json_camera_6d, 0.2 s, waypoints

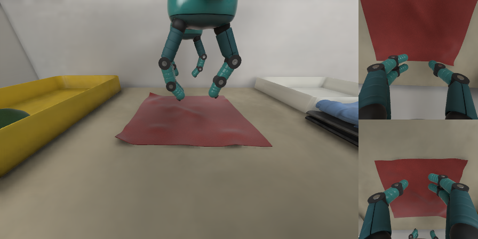R 30 -53 220, 0 88 48, -100 1 0, 42, tips 0 -30 146, 12 28 147, -12 29 147. L 20 -153 405, 0 88 48, -100 0 0, 42, tips 0 30 145, 12 -29 147, -12 -29 147. Base. Head 0 29. Camera 155, 0 -88 -48
{"right": {"position": [0.030, -0.053, 0.220], "rotation": [0.005, 0.475, -0.880, -1.000, 0.006, -0.003], "gripper": 0.042, "thumb": [0.000, -0.030, 0.146], "index": [0.012, 0.028, 0.147], "middle": [-0.012, 0.029, 0.147]}, "left": {"position": [0.020, -0.153, 0.405], "rotation": [0.003, 0.476, -0.879, -1.000, 0.000, -0.003], "gripper": 0.042, "thumb": [0.000, 0.030, 0.145], "index": [0.012, -0.029, 0.147], "middle": [-0.012, -0.029, 0.147]}, "base": [0.000, 0.000, 0.000], "head": [0.002, 0.500]}

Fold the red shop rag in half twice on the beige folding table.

{"right": {"position": [0.028, -0.040, 0.224], "rotation": [0.005, 0.475, -0.880, -1.000, -0.002, -0.006], "gripper": 0.042, "thumb": [0.000, -0.031, 0.145], "index": [0.012, 0.029, 0.147], "middle": [-0.012, 0.029, 0.147]}, "left": {"position": [0.022, -0.142, 0.414], "rotation": [0.003, 0.476, -0.879, -1.000, 0.008, 0.001], "gripper": 0.042, "thumb": [0.000, 0.030, 0.145], "index": [0.012, -0.029, 0.146], "middle": [-0.012, -0.029, 0.147]}, "base": [0.000, 0.000, 0.000], "head": [0.002, 0.501]}
